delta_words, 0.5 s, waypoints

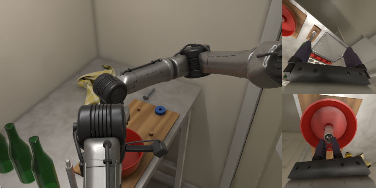R -86 640 625, 0 100 0, -98 0 22, 20. L -63 500 338, 0 100 0, 3 0 -100, 94. Camera 769, 0 61 79, 100 0 0

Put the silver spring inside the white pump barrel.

R right 1 down 22 near 1 close 20 L right 0
